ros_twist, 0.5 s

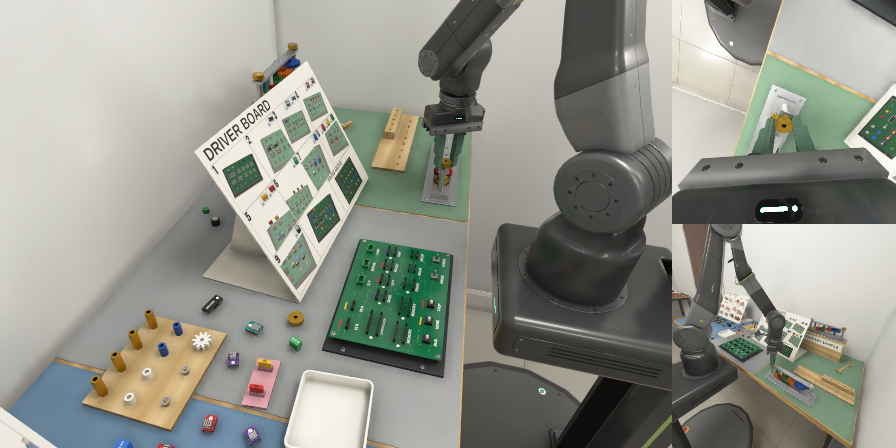R 286 -260 897, 0 0 -100, 88 47 0, 25. Camera 305 602 1372, 20 -76 -62, -97 -26 1

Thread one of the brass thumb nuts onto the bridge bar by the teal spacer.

twist: {linear: {x: 0.001, y: -0.001, z: -0.003}, angular: {x: -0.01, y: -0.01, z: -0.75}}
gripper: {position: 0.000}
